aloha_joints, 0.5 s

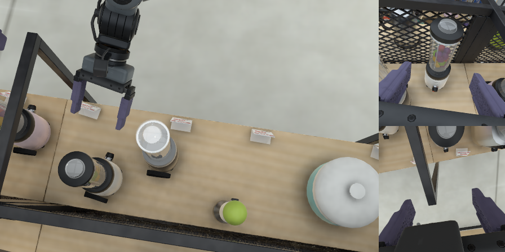R joints 149 0 146 65 84 73 -126, 532 -337 422, 0 0 -100, 0 -100 0, 94. L joints 120 1 -103 87 -65 -23 -15, 620 -102 306, 80 -17 -57, -20 -98 0, 94. Torso joints 714. Base. Camera 785 118 1069, -22 -3 -98, -15 99 1
[2.094, 0.017, -1.798, 1.520, -1.133, -0.400, -0.262, 1.00, 2.595, -0.006, 2.549, 1.138, 1.468, 1.271, -2.199, 1.00, 0.714, 0.000, 0.000, 0.000]

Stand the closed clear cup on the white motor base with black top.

done
